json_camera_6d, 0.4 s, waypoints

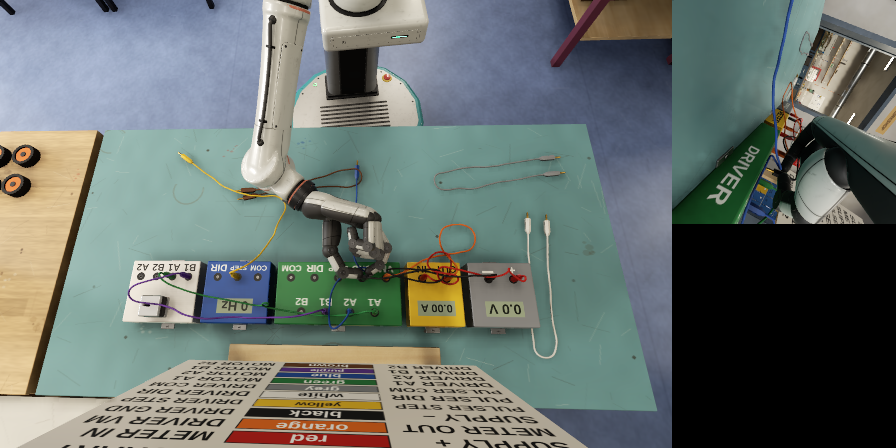R 60 108 686, 25 97 -6, 97 -24 4, 0, tips 23 53 156, 26 78 158, 9 64 89, -14 61 79, -31 60 72. Base. Camera 774, -5 -32 -95
{"arm": {"position": [0.060, 0.108, 0.686], "rotation": [-0.024, 0.070, 0.997, 0.969, -0.243, 0.041], "gripper": 0.000, "thumb": [0.023, 0.053, 0.156], "index": [0.026, 0.078, 0.158], "middle": [0.009, 0.064, 0.089], "ring": [-0.014, 0.061, 0.079], "little": [-0.031, 0.060, 0.072]}, "base": [0.000, 0.000, 0.000]}

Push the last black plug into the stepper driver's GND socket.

{"arm": {"position": [0.062, 0.109, 0.685], "rotation": [-0.024, 0.071, 0.997, 0.969, -0.244, 0.040], "gripper": 0.000, "thumb": [0.025, 0.061, 0.152], "index": [0.027, 0.071, 0.154], "middle": [0.009, 0.064, 0.089], "ring": [-0.014, 0.061, 0.079], "little": [-0.031, 0.060, 0.073]}, "base": [0.000, 0.000, 0.000]}
